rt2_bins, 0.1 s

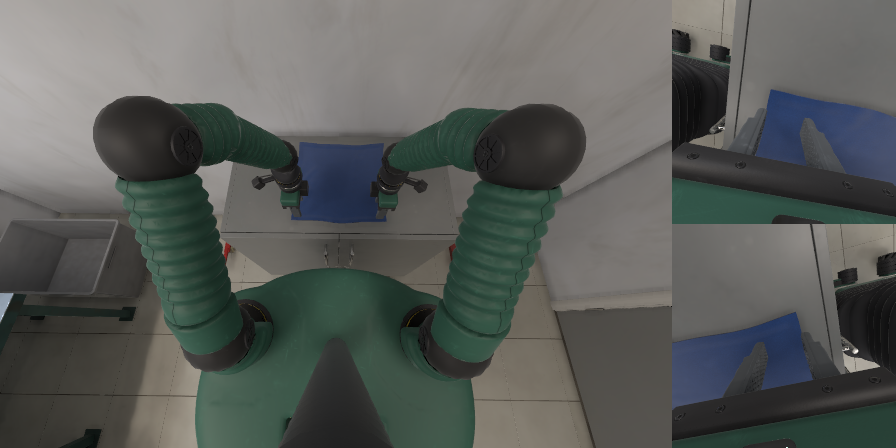R 432 -131 858, 0 0 -100, -100 0 0, 46. L 431 133 859, 0 0 -100, 100 0 0, 46. Base. Head 1 69. Camera 88 2 1592, 36 1 -93, 3 -100 0

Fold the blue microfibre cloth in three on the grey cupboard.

0 129 128 120 128 128 128 148 128 128 120 128 128 128 148 128 128 128 128 128
